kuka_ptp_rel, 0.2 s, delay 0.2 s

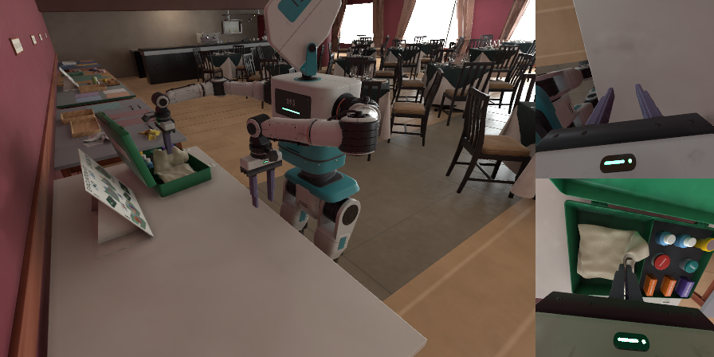R joints 91 71 -95 74 85 -87 0, 472 -559 954, 0 -12 -99, 7 -99 12, 4. L joints 100 39 -100 119 -85 83 -12, 377 134 977, 0 0 -100, 100 -1 0, 50. Torso joints 403. Base. Camera 820 818 1500, -49 -73 -48, -82 58 -3

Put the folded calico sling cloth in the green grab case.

R: PTP_REL {A1 -1.31, A2 -0.64, A3 -0.79, A4 3.82, A5 -2.84, A6 1.03, A7 5.08}
R: GRIP(5.4)
